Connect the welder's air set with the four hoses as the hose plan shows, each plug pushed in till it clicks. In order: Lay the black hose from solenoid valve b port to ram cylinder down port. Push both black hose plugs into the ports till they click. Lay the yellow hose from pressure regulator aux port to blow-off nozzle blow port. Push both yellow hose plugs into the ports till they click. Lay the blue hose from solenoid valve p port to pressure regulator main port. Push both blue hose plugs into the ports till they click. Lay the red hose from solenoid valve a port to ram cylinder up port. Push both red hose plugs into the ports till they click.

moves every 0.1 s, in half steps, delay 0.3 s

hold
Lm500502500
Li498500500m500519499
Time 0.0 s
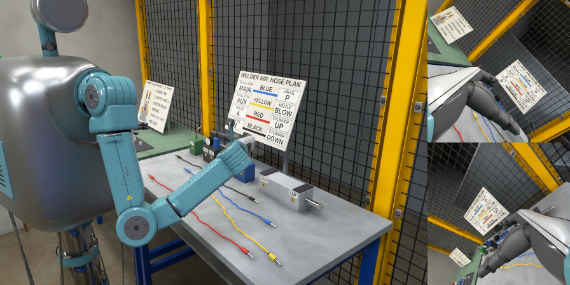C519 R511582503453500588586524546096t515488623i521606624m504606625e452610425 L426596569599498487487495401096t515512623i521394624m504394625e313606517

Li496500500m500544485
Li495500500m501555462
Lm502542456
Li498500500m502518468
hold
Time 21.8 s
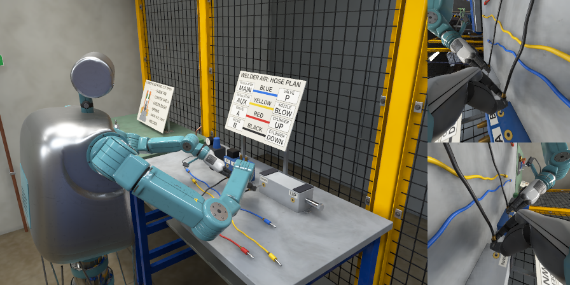C519 R535658557558571540444500583002t515536624i515560626m507545563e495627454 L513658588558571540443500582002t516465624i516441626m507455562e404626606

hold
hold
hold
hold
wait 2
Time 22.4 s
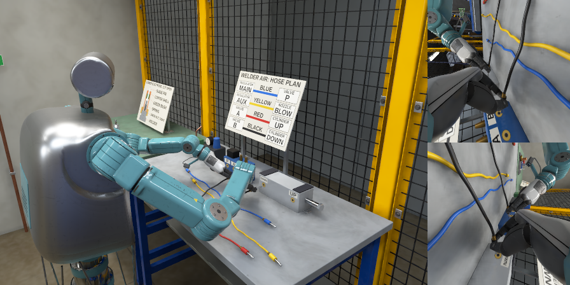C519 R535658557558571540444500583002t515536624i515560626m507545563e495627454 L513658588558571540443500582002t516465624i516441626m507455562e404626606

hold
R501498506499500502500 L506498500499500502500
R504496509497500505500 L512496499497500503500
R507494513497500505500 L516494500495500505500
R510494514497500505500 L519494501495500505500
R512498514 L517496504
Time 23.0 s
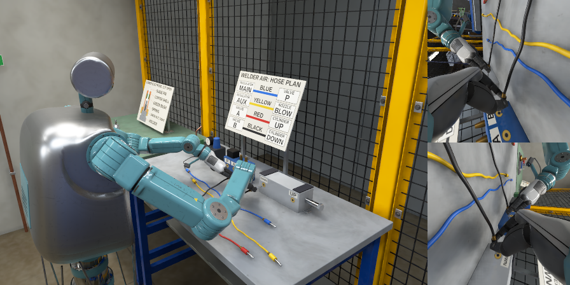C519 R535658558557572539444500583002t515536624i515560626m507545563e495627456 L515658588557572539443500582002t516465624i516441626m507455562e406625605

R511498512499500502500 L514498507
R511498503 L509498510
R511498501 L503498512
R510500499 L501500512
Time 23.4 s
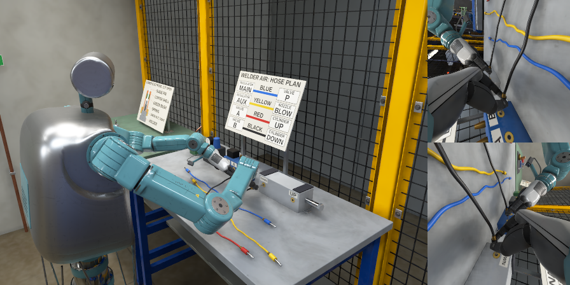C519 R538657560555574538444500583002t515536624i515560626m507545563e496625460 L518657589556574538443501582002t516465624i516441626m507455562e409623604

R508502500 L501502512
R508502500 L502504510
R506504500t502507498i501493498 L503504505t501493498i501506498
Rt501502499i501498499 L503504503t500498499i500502499
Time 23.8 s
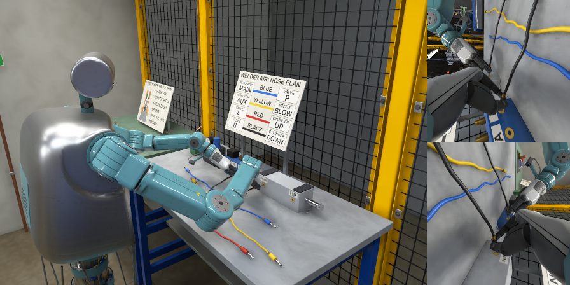C519 R540657560555575538443500582002t514536624i515560626m507545563e497625461 L519657591556574538443501582002t516465624i516441626m507455562e410622604

Rt500499500i500501500 L503504503500500502500t500501500i500499500
Rt500499500 Lt500502500i500499500
Rt499498500i499502500 Lt500502500i500498500
Rt500498500i500503500 Lt500502500i500498500
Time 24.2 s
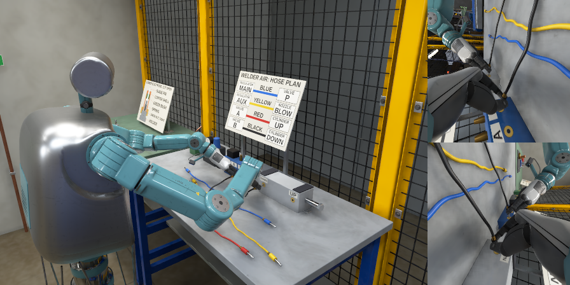C519 R540658560555574538443500582003t514535624i516561626m507545563e497625461 L519658592555574538443500582003t516466624i516440626m507455562e410622604

Rt500494500i499505500m500500502 Lt499505500i499494500m500500502
Ri500504500m500501504 Lt500505500
Rt501496500i500502500m500499505 Lt500503500i500497500m500500505
Rm500498508 Lm500501508
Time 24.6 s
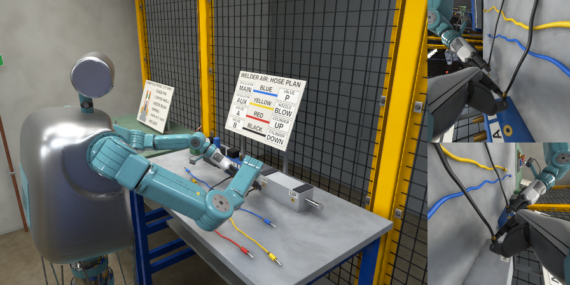C519 R540658560555574538444500583008t514532624i515564626m507545563e497625461 L519658592555574538443500582007t515469624i515437626m507455563e410622604

Rt501499500 L498500499t500501500i500500499
R493502498492500510500 L493500496494500508500m500499504
R488502493486500520500t500499500m500500502 L488502493488500517500i500499500m500500502
R488502495484500525500m500500502 L490502492485500522500m500500502
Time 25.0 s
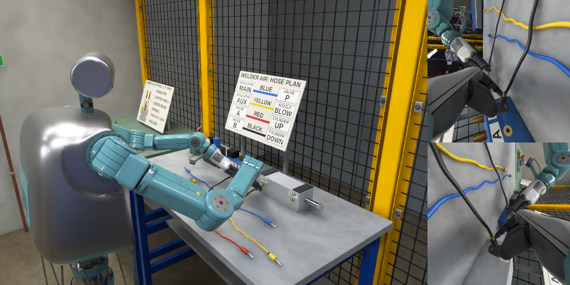C519 R540658561555575538444500583012t515528624i515566626m507543571e497625461 L519658592555574538443500582011t515472624i515434626m507456570e410622604

R493502496482500527500 L492502494485500522500
R498500499482500527500 L497500497485500522500m499500502
R500498502484500525500 L500498502485500522500i500501500
R500498502489500515500
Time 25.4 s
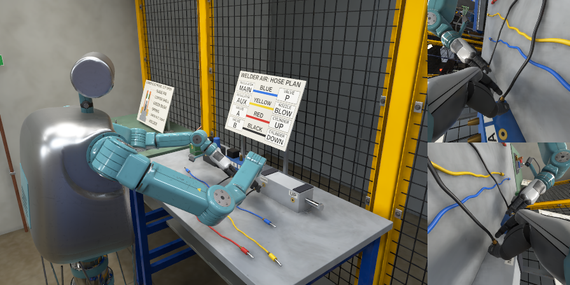C519 R538659559541586529444500583012t515528624i515566626m507543574e499621466 L516659590544585530443500582013t515472624i515433626m507456573e413619604

L502498500497500505500
hold
L500500500
hold
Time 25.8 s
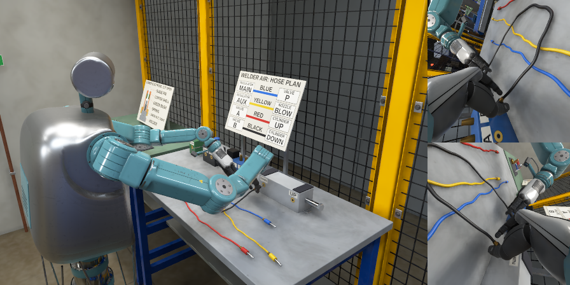C519 R537659559531593521444500583012t515528624i515566626m507543574e500617472 L516659590535591524443500582013t515473624i516434626m506456574e417616602

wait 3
L500502502
hold
L500500500
hold
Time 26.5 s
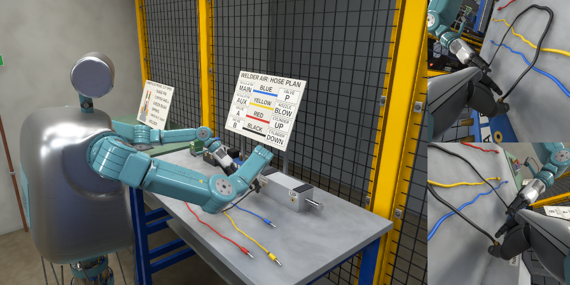C519 R537659559531593521444500583012t515528624i515566626m507543574e500617472 L516659590535591524443500582013t515473624i516434626m506456574e417616601

hold
R502500500500498500500 L500498498
Rt500505500i500494500 Lt500496500i500505500
hold
R500500498i500493499 L500498500i500506500
Rt500504500i501493499 Lt500497500i500506500
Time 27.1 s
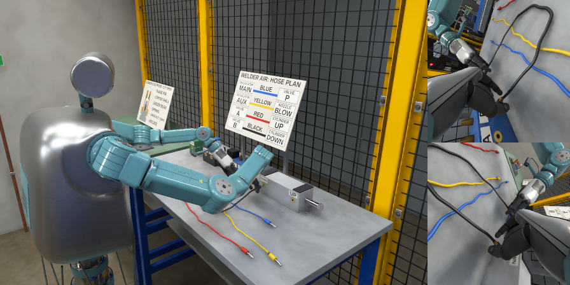C519 R538659559531593522443500582012t515528624i515566626m507543574e500617472 L516659590535591524443500582012t515472624i516434626m506456574e417616602

Rt500504500i501494500 Lt500497500i501506500
Rt500504500 Li501506500
Rt500504500i501495500 Lt500497501i501506500
Rt500503499i500496498 Lt499497500i500506499
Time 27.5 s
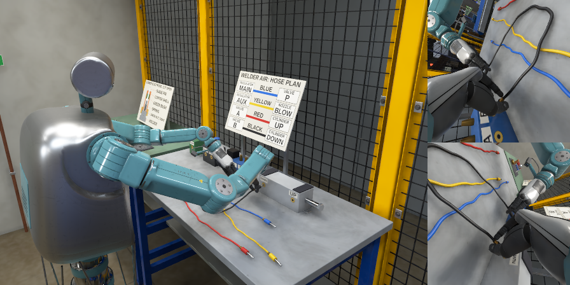C519 R538659558531593522443500582001t515534624i516557625m507543574e500617472 L516659590535591524443500582003t515467624i516442626m506456574e417615602

Rt500507498i501492497m500500498 Lt500499500i500503499
Rt501514496i502486495m500500497 Lt500495498i501507497m500500499
Rm500500497 Lt501488497i502513496m501500497
Rt501514496m500500497 Lt501485496i503516495
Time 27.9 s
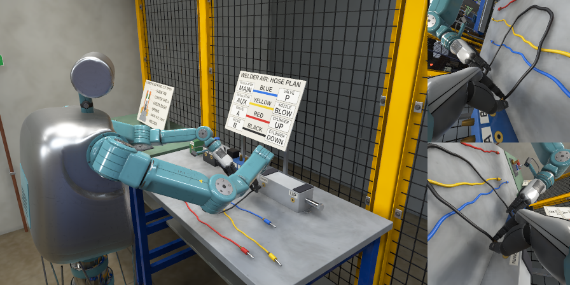C519 R538659558531593522443500582000t515535625i516555626m507543574e500617472 L516658590535591524443500582000t515466625i516446626m506456574e417615602

R500498502i502486495m500500497 Lt501486496m500500497
R501496504m500500497 L502496500t501485495m500500497
R501494504m500500497 L502496500m500500497
R503494505 L504496501i501515494m500500497
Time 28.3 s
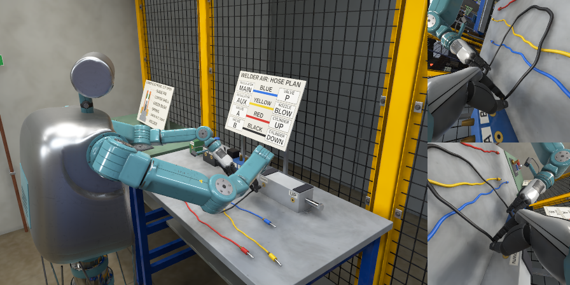C519 R538659558531593522443500582000t515536625i516554626m507544570e500617472 L516658590535591524443500582000t515466625i517448626m507456571e417615602

R505496505t501515495m500500497 L505496503
R508498506 L507496504m500500497
R508498508m500500497 L508498508
R510498508500500500500 L511500510
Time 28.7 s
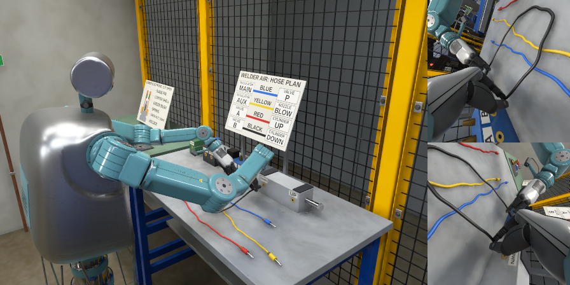C519 R538658559531593521443500582000t516535625i516554626m507544567e500617473 L516658589534591524443500582000t516466625i518448626m506456568e418615601

R512498507 L511500510501498498500m500500497
R515500509m500501499 L513500511
R515502509 L514500515
R515498509 L514500513
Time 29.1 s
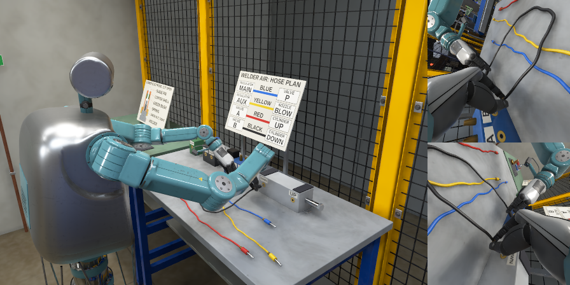C519 R538657560530593521443500582000t516536625i516554626m507544564e500616475 L517657590534591523443500583000t516466625i517447626m506456565e419614601

R519498510 L514500515
R521500511 L517502518
R521500511 L517500518
R521502511 L517502518
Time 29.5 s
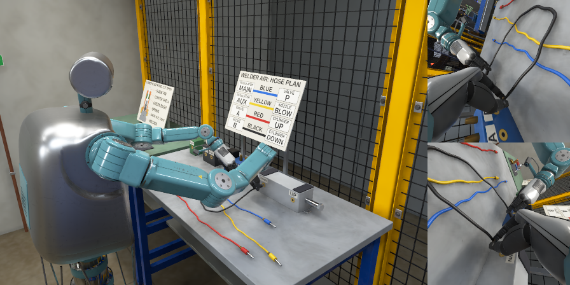C519 R540657561530593521443500582000t517536625i516554626m507545563e500614477 L518657591535591524443500582000t517465625i517447626m506456563e421613599

R524502513 L518502520
R519502510 L518500520
R518498508 L515500517
R517500508 L512500515
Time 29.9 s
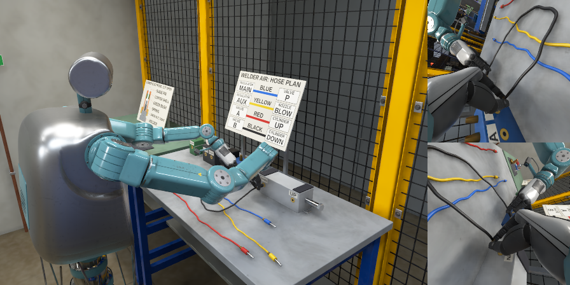C519 R541657562530593521442500582000t518536625i516554626m507545563e500613480 L520657592535591524443500582000t518465625i517447626m506456563e422612598

R517500510 L512500515
R519500510 L515502517
R521502509
hold
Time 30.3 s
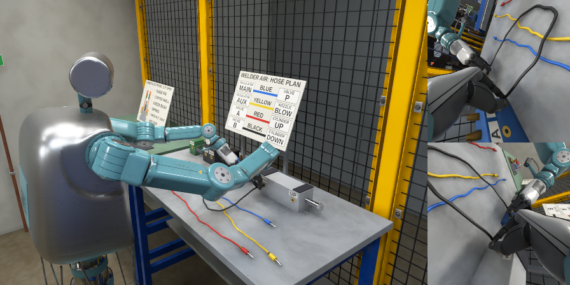C519 R542657562529593521442500582000t518536625i516554626m507545563e499612482 L521657593535591523443500582000t518465625i517447626m506456563e424611597

hold
R512502505 L507500511
R504502499 L499500504
R498502499 L496502501
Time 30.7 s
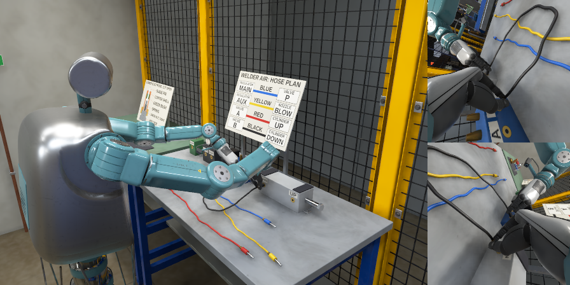C519 R542657563529593521442500582000t518536625i516554626m507545563e499611482 L521657593534591523443500582000t518465625i517447626m506456563e424610596

R496502499 L493500498
R496502499 L495500497500500500500
Lm500499500
Rt500509497i502491497m500500502 Lt500491497i501510496m500500502
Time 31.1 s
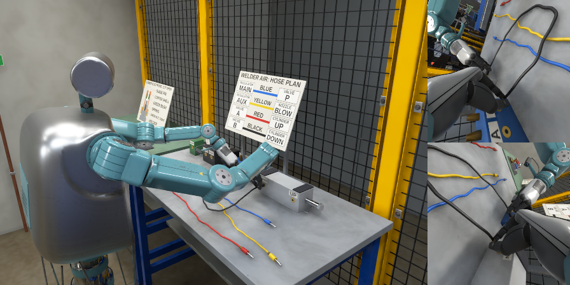C519 R542657562530593521443500582000t517536625i516554626m507545563e500614479 L521657592535591524443500582000t517465625i517447626m506456563e422612599

Rt499500499i500502499m500500504 Lt500499499i500498499m500500506
Rt499494499i499509499m499499509 Lt499505500i499490500m500499508
Rt499494500i499510499 Lt500506500i499489499m500501509
Rt500494500i499509500 Lt500506500i499490499m500501506
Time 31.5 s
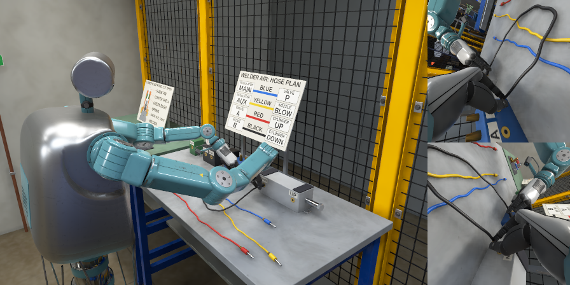C519 R542657562531593521443500582000t516535625i516554626m507545564e500614478 L521657592535591524443500582000t516465624i516446626m506456564e422612599

Rt500497500i499504500m500500502 Lt500503500i499496500
Rt500499500m500500502
R500498500t500498500i500503500 Lt500503500i500497500
R500492498t500496500i500505500 L498494500t500504500i500496500
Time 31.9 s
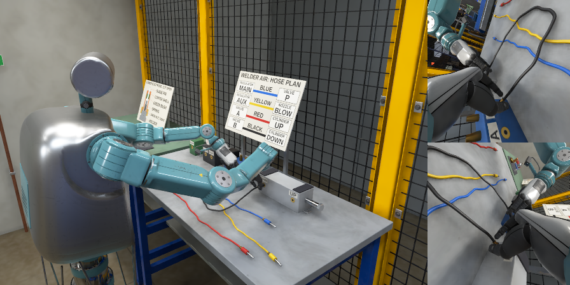C519 R541658562531593521443500582010t515529624i515564625m506544572e500614478 L520657592535591524443500582010t515471624i515436625m506457574e421613599

R499484496 L498486499
R495472495503500495500 L493472496501500498500
R490462492506500490500 L488462493505500495500e480494528
R482454486509500485500 L481454488508500490500
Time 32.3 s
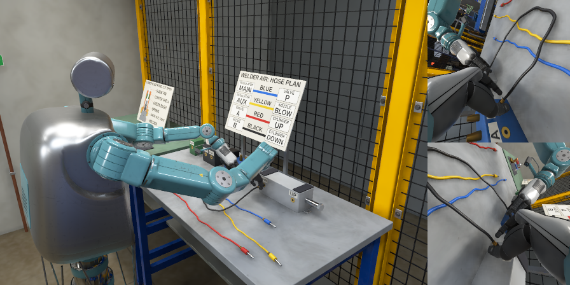C519 R541655562531593522443500582016t515525624i515569625m506544574e500614478 L520655592535590524443500582016t515475624i515431625m506457574e421612599

R475450482512500483500e509506436 L475452484509500485500
R477458483513500484500 L478460485507500488500
R483470490509500487500 L485470489506500492500
R493486496 L495484495503500495500
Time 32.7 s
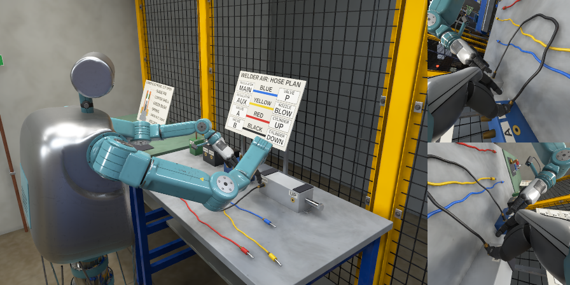C519 R538646559540588527443501582017t515525624i515569625m506544574e502615467 L516646590541586529443500582016t515475624i515431625m506457574e415612606

hold
hold
hold
hold
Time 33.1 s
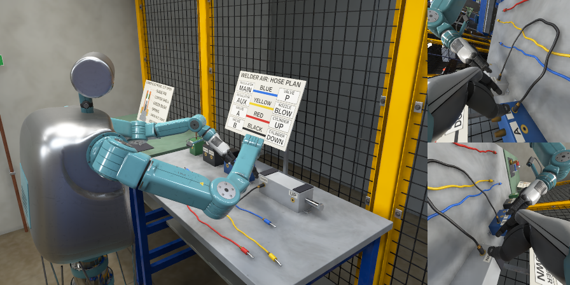C519 R536642558545584530443501582017t515525624i515569625m506544574e502616462 L515642588545584531443500582016t515475624i515431625m506457574e413612608

L500500498
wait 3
B497496500
B490486500
R499498496502500500500 L501498496 B482474500
B477466501
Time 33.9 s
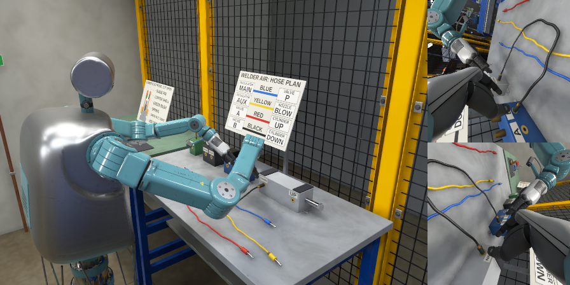C519 R536642558545584530443501582017t515525624i515569625m506544574e502616462 L515642588545584531443500582016t515475624i515431625m506457574e413612608

B477466501
B482474500
B491488500
hold
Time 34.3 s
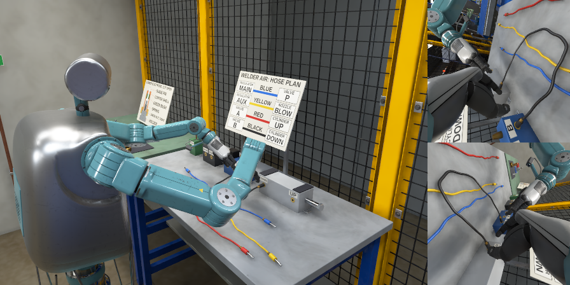C519 R536642543545584531443500582017t515525624i515569625m506544574e502616446 L515642573545584531443500582016t515475624i515431625m506457574e413612591

hold
hold
hold
hold
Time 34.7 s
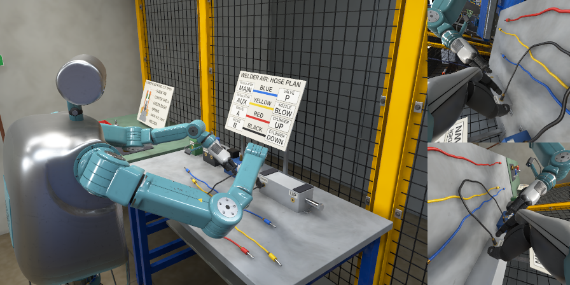C519 R535642538545584531443500582017t515525624i515569625m506544574e502616442 L514642568545584531443500582016t515475624i515431625m506457574e412612588

hold
R500500494500504500500 L497500503500496500500
R500500484502510500500 L491500504500494498500
R501502471503518497500 L484502508501488496500
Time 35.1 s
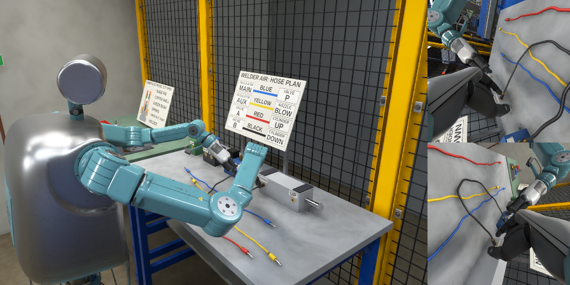C519 R535642538545584531443500582017t515525624i515569625m506544574e502616442 L514642568545584531443500582016t515475624i515431625m506457574e412612588

R500506461503526495500 L477504514501482496500
R500504452505532495500 L471506518501476496500
R500504444505534497500 L470506520502472493500
R502504442505536497500 L468506520502472493500
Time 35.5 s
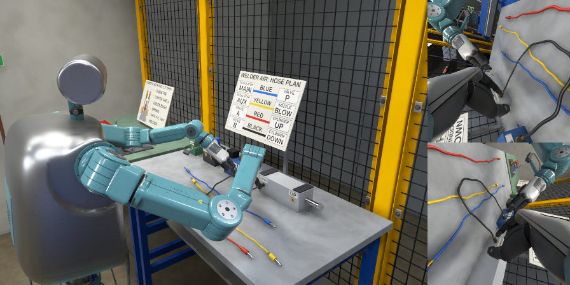C519 R536642533549583528451500587017t515525624i515569625m506544574e501618435 L512642569544583534437501578016t515475624i515431625m506457574e409615590

R504504441505538495500 L468504520502474493500
R504504441505538495500 L469504522502474493500
R502506442505538495500 L470504520502472493500
R502506444505538495500 L468506520502472493500
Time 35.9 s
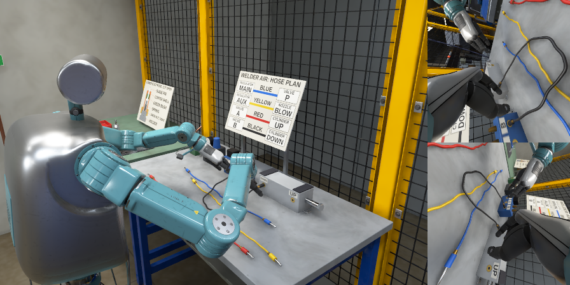C519 R536643521557580517476497597017t515525624i515569625m506544574e498621422 L505643574540580544423504564016t515475624i515431625m506457574e401619592

R502506444505538495500 L468506520502472493500
R504504441505536495500 L469504522502472493500
R504504441505536495500 L470504520502472493500
R504506443503538495500 L470506520502472493500
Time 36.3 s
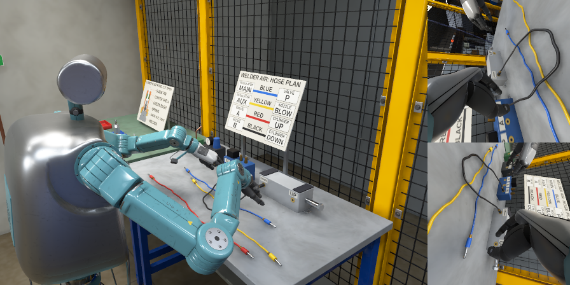C519 R537644508563577503503494600017t515525624i515569625m506544574e493624413 L498644579535578553412507547016t515475624i515431625m506457574e396624592

R504508443501538496500 L468510520503472495500
R505512445499538496500 L469512522504474499500
R505516445496538499500 L470516522505474503500
R505520445492538500500 L472520521506472507500
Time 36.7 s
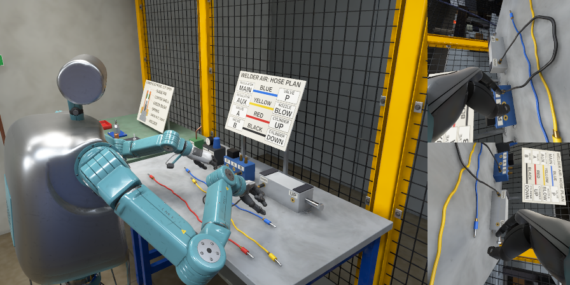C519 R538645495565575487530490595017t515525624i515569625m506544574e488626408 L491645583527575560405512528016t515475624i515431625m506457574e391629591

R505522445490538501500 L472522519504472509500
R507524445490538502500 L472522519504472509500
R507522445490536502500 L472522519504474509500
R506520449492532502500 L474520519504476509500
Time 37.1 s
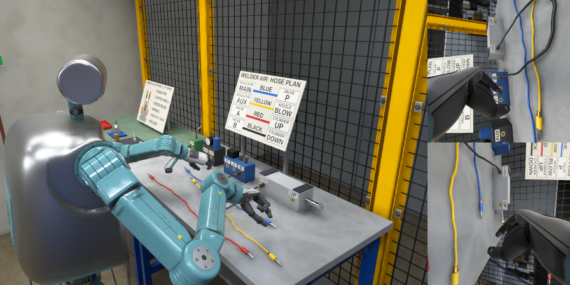C519 R539649482559574467555493583017t515525624i515569625m506544574e486629408 L484649588512574566401508509016t515475624i515431625m506457574e391632589

R505518455492528500500 L477518516504478507500
R502514468494522500500 L485514512503484505500
R501508481496514501500 L492510508503490503500
hold
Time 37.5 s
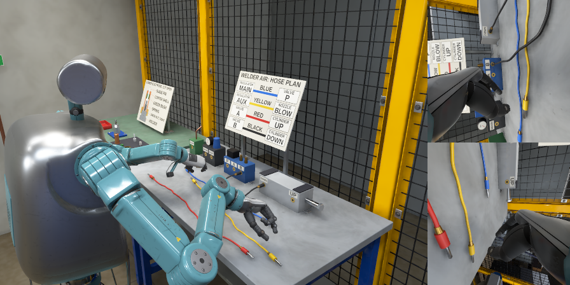C519 R540653470547572449574498567017t515525624i515569625m506544574e484631408 L477653593495572569401502490016t515475624i515431625m506457574e392633586

L498500500
R500500500
hold
R500502500t500502500i500499500 L500502500t500498500i500502500
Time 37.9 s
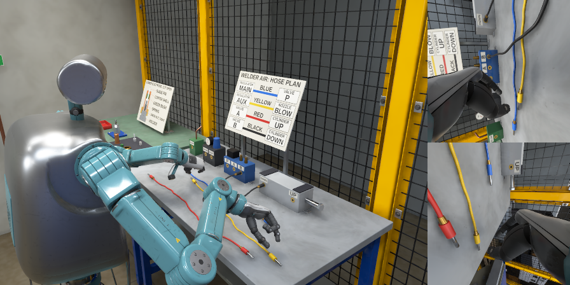C519 R540654466543571444580500560017t515525624i515569625m506544574e484632409 L475655594489571570401500484016t515475624i515431625m506457574e392634586

R500512500t500503500 L500512500t501495499i501505499
R500524500t501509499i501492499m500500498 L500524502500498502500t500498500i500502500
R500536502500498500500t500499500i500500501m500500501 L501536504t500494499i500506499m500500499e497504497
R500544502500496500500t500506499i500494499m500500499 L500542502500496500500t499501500i499499500m499500500e495506495
R500542500t499497501i499502501m500500501 L499540502
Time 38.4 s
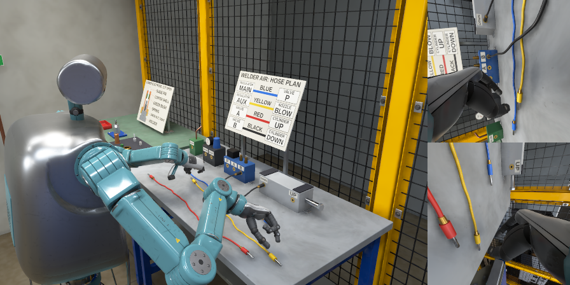C519 R540656466543571444580500560014t515527624i515568625m506544574e483632409 L475656594489571570401500484012t515473624i516434625m506457574e392635585

R500532498500498500500 L500532500t500503501m500500501
R500522500 L500522500
R500514500t500498500i500501500 L500514500
hold
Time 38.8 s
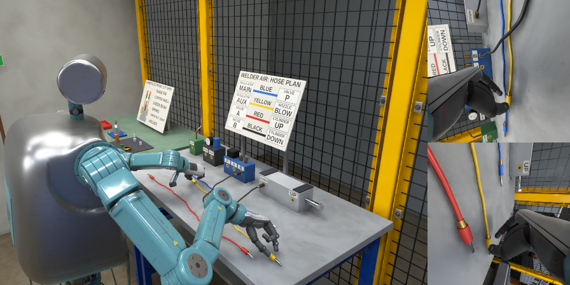C519 R540665466544571444579500562010t515530624i515565625m506543574e481634408 L475664595487571570402500482012t515472624i515434625m506457574e391636584

hold
Rt500503500i500496500 L500502500t501496500i500502500
Rt500505500i500494500 Lt501494500i500504500
Lt501494500
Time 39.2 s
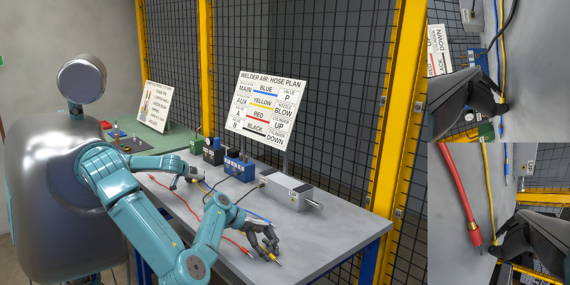C519 R540667466544571445578500562013t515527624i515567626m506544574e480635408 L475667595487571570402500482013t514473624i515434625m506457575e390636583

Rt501505500i501493500 Lt501494500i501505500
Rt501504500i501492499 Lt501495500i501505500
Rt500504500i501492499 Lt501495500i501505500
Rt500504500i501493499 Lt501495500i501506500
Rt501506498i502491497m500500499 Lt500499499i500502499
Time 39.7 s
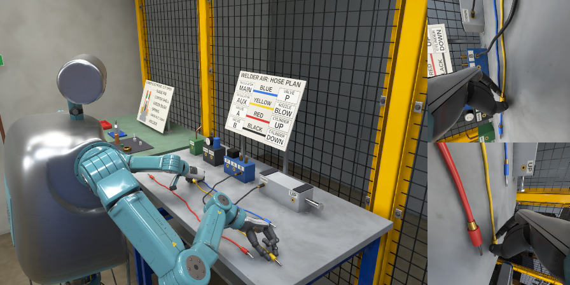C519 R540667466544571445578500562005t515533624i515562626m506544574e480635408 L475667595487571570402500482005t514467625i515437626m506457574e390637584

Rt502514495i503485494m500500497 Lt501492497i501509497m500500499
Rt502519492i504479491 Lt502485494i503516494m500500497
R500502500m500500497 Lt503480492i504520492
R499498502500496500500t502519493m500500497 L500498498499502502500t502481493m500500497
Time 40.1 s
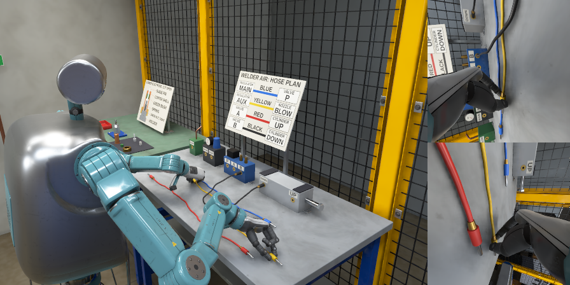C519 R540667466544571445578500562002t515534625i516558626m506544574e480635408 L475667595487571570402500482002t515465625i515438626m506457574e390637584

R495490505500494500500m500500497 L500490494499506502500m500500497
R494478510498488500500m500500497 L499478486500512500500m500500497
R492466510498484500500t503513496i500486495m500500497 L495464481500516500500t502488496i500513496m500500497
R492462510500478500500t503508498i499491497m500500497 L479462472500522500500t503493498i499508498m500500497
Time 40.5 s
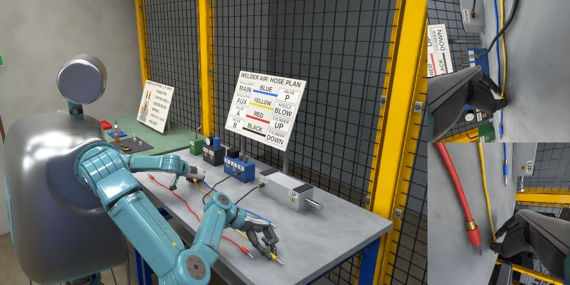C519 R540666467545571445577500563001t514535624i518558626m506544570e480634407 L475666594487571570401499483000t515463624i517440625m506456571e390636584

R495464505500472500500t504508498m500500497 L465466466500528500500m500500497
R495468503500468502500m500500497 L451470463500532500500t503491497i501509497m500500497
R496468501500466502500e510446450 L447468462500534500500t502489496i502511496m500500497
R496464501500466500500 L450464465500534500500t501487495i502513495
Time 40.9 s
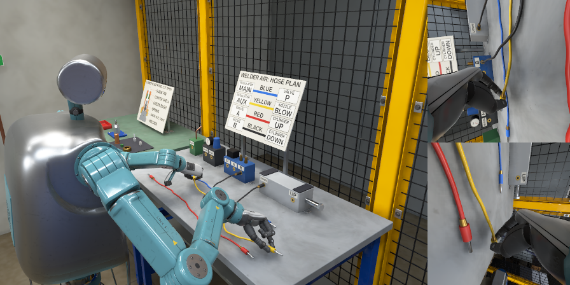C519 R539659469552570452568500573002t515534624i516558626m506544566e482629403 L473659590498571571400500497001t515464624i516440626m506456567e385635588

R496458501500466500500t501511497m500501499 L459456469499532502500t501485495i502515495m500499498
R494448501500468500500t500510497 L474446478499530502500t502483494i503516494e472460536
R495440503500472500500 L488440486500528500500t502481493i503518493
R497448503502478501500t501510497 L496450493500522500500
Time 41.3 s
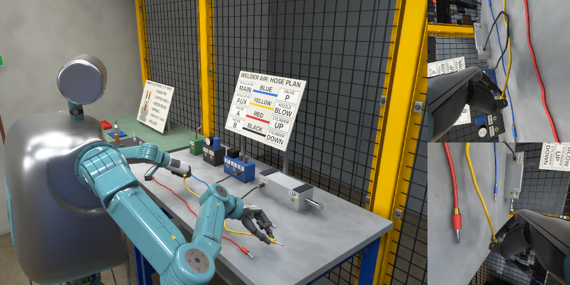C519 R538652470562570466547501588002t516534624i516558626m506544564e484617393 L463652582516570569402500522001t515464624i516440625m507456564e373631595

R499466502502486501500 L500466498500514500500t501487496i502512496
R500484502500494500500 L500482500500506500500t501492498i501508498m500500499
hold
R500500500
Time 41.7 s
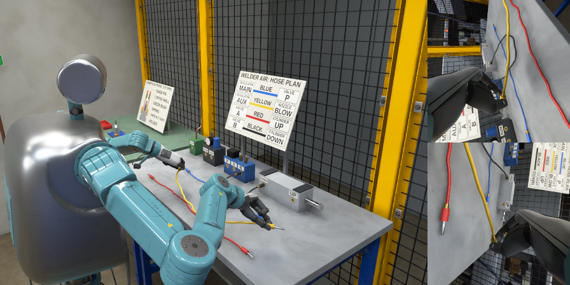C519 R538641471567571479530500595002t516534624i516558626m506545563e485606387 L461641578528571565408500540000t515463624i516440625m507455563e371623600

hold
hold
hold
L500500502
